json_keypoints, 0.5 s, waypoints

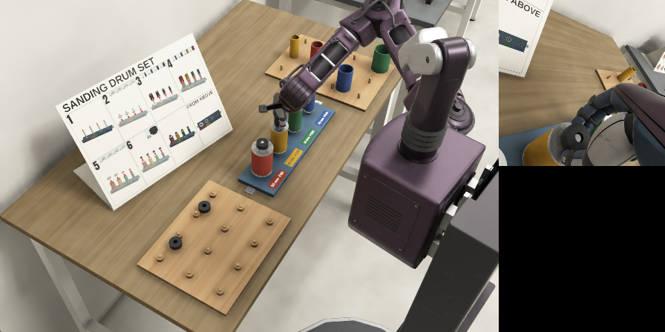R 473 -178 120, 0 1 -100, 76 -65 0, 24, tips 13 20 104, 20 58 105, 6 57 105, -9 36 47, -18 35 43. Base. Camera -155 659 1107, 44 -50 -74, -75 -66 0
{"arm": {"points": [473.2, -178.7, 239.6, 456.4, -163.4, 119.7, 490.2, -192.2, 119.5], "thumb": [12.5, 20.5, 104.5], "index": [19.9, 58.1, 104.9], "middle": [5.6, 57.1, 104.8], "ring": [-8.7, 35.6, 46.9], "little": [-18.2, 34.8, 42.7]}, "base": [0.0, 0.0, 0.000]}

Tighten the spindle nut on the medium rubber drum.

{"arm": {"points": [474.3, -177.8, 240.2, 452.9, -159.5, 120.3, 494.9, -195.3, 120.1], "thumb": [12.0, 13.1, 104.6], "index": [20.1, 63.9, 104.8], "middle": [5.3, 63.0, 105.0], "ring": [-8.7, 34.8, 47.0], "little": [-17.8, 34.8, 42.6]}}
